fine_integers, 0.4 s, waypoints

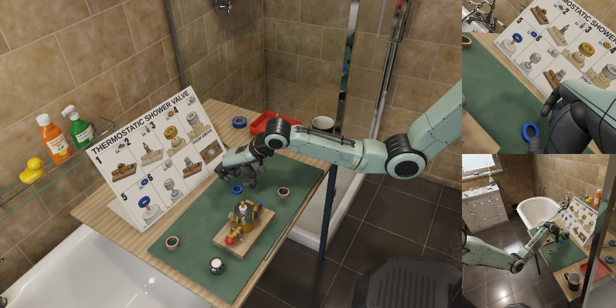R 728 151 861, 4 0 -100, 100 0 4, 26, tips 22 25 129, 22 87 130, 8 53 90, -13 49 80. Camera 342 872 1691, 36 -67 -65, -91 -41 -9
72761,15100,86109,21967,22012,466,2600,2219,2490,12882,2209,8750,13021,791,5250,8961,-1347,4855,7986

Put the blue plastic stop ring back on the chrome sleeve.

72774,15276,82830,21966,22014,467,2606,2215,2498,12836,2185,8779,12997,777,5246,8991,-1346,4867,8001
